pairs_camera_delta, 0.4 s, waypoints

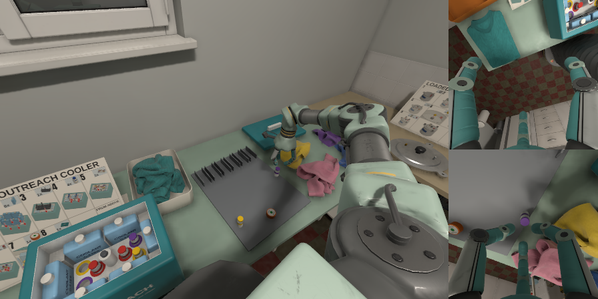R 255 51 876, -1 76 65, 85 -34 40, 33, tips 0 -24 146, 21 12 147, -21 12 147. L -605 185 74, 0 75 66, 79 -41 46, 142, tips 0 82 147, 71 -41 147, -71 -41 147. Base. Head -38 41. Camera 731, 0 -75 -66

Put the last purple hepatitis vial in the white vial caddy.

R: position x=+7 y=+13 z=+17 rotation rx=+0.3 ry=+0.1 rz=-0.2 thumb thumb_x=+0 thumb_y=+0 thumb_z=+0 index index_x=+0 index_y=+0 index_z=+0 middle middle_x=+1 middle_y=-1 middle_z=+0 | L: position x=+0 y=+0 z=+0 rotation rx=+0.1 ry=+0.0 rz=+0.0 | base forward=+0 left=+0 turn_left=+0.0 | head pan=+0.2 tilt=+0.0
